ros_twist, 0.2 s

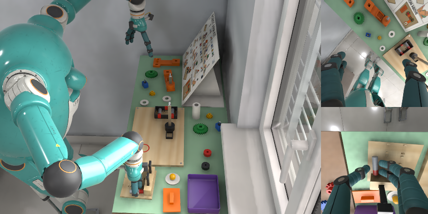R 357 -309 33, 0 0 -100, 7 100 0, 19, tips 0 -19 145, 12 18 146, -12 18 146. L 397 269 261, 0 0 -100, 60 -80 0, 126, tips 0 75 145, 12 -74 147, -12 -74 147. Base. Camera 414 -1147 1114, 3 76 -65, 100 -7 -3

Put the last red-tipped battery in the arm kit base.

right_twist: {linear: {x: 0.000, y: -0.001, z: -0.029}, angular: {x: 0.00, y: 0.00, z: 0.00}}
right_gripper: {position: 0.020}
right_thumb: {thumb_x: 0.000, thumb_y: 0.000, thumb_z: 0.000}
right_index: {index_x: 0.000, index_y: 0.000, index_z: 0.000}
right_middle: {middle_x: 0.000, middle_y: 0.000, middle_z: 0.000}
left_twist: {linear: {x: 0.000, y: 0.000, z: 0.000}, angular: {x: 0.00, y: 0.00, z: 0.00}}
left_gripper: {position: 0.126}
left_thumb: {thumb_x: 0.000, thumb_y: 0.000, thumb_z: 0.000}
left_index: {index_x: 0.000, index_y: 0.000, index_z: 0.000}
left_middle: {middle_x: 0.000, middle_y: 0.000, middle_z: 0.000}
cmd_vel: {linear: {x: 0.000, y: 0.000}, angular: {z: 0.00}}
